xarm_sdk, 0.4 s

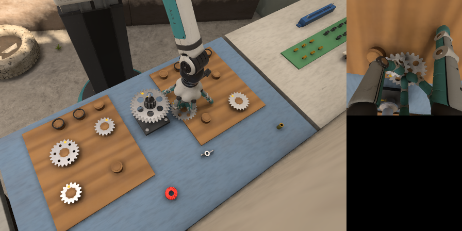R 538 256 20, 0 0 -100, 86 -51 0, 10, tips 0 -13 133, 100 -32 140, 7 10 132, -8 12 132, -96 -31 142. Base. Camera 942 21 770, -43 20 -88, 33 94 5
arm.set_servo_cartesian([537.6, 256.3, 19.6, -179.8, 0.1, 59.0])
arm.set_gripper_position(56)
arm.move_thumb(0.0, -12.5, 132.8)
arm.move_index(100.0, -32.0, 140.0)
arm.move_middle(7.4, 10.1, 132.4)
arm.move_ring(-8.1, 11.9, 132.5)
arm.move_little(-96.3, -31.3, 142.3)
base.move(0.0, 0.0, 0.0)

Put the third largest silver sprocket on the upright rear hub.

arm.set_servo_cartesian([537.1, 256.0, 38.3, -179.8, 0.1, 59.0])
arm.set_gripper_position(0)
arm.move_thumb(0.0, -4.5, 125.8)
arm.move_index(99.8, -32.0, 140.5)
arm.move_middle(2.5, 5.7, 128.0)
arm.move_ring(-4.3, 4.8, 127.2)
arm.move_little(-99.9, -32.6, 139.7)
base.move(-0.1, 0.0, 0.0)
